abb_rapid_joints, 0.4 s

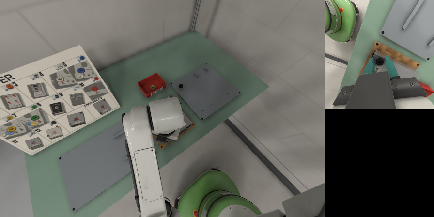R joints -104 41 98 133 -46 -116 -150, 580 94 58, 0 2 -100, 79 62 1, 33. Torso joints 510. Base. Head -34 64. Camera 493 160 542, 36 -25 -90, -57 -82 0
MoveAbsJ [-103.6,41.3,98.3,132.9,-45.6,-116.3,-150.3], vmax, fine, tool0;
g_MoveTo 32.8;
Set_torso [510.2];
Set_base [0.0,0.0,0.0];
Set_head [-34.5,64.1];

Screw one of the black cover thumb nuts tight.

MoveAbsJ [-103.6,41.3,98.4,132.9,-45.6,-116.3,-150.2], vmax, fine, tool0;
g_MoveTo 24.8;
